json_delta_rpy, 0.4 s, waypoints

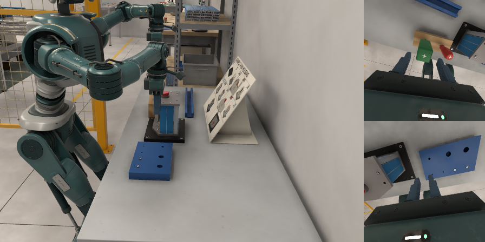R 386 -167 961, 1 0 -100, 0 -100 0, 22. L 344 277 1052, 0 0 -100, 9 -100 0, 66. Base. Camera 474 -1288 1390, 0 92 -39, 100 1 4

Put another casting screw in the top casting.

{"right": {"position": {"x": -45.0, "y": -122.8, "z": -103.0}, "rotation": {"roll": -0.2, "pitch": 0.3, "yaw": 0.1}}, "left": {"position": {"x": 0.2, "y": 0.0, "z": -0.1}, "rotation": {"roll": 0.1, "pitch": 0.0, "yaw": 0.0}}, "base": {"forward": 0.1, "left": -0.1, "turn_left": 0.0}}
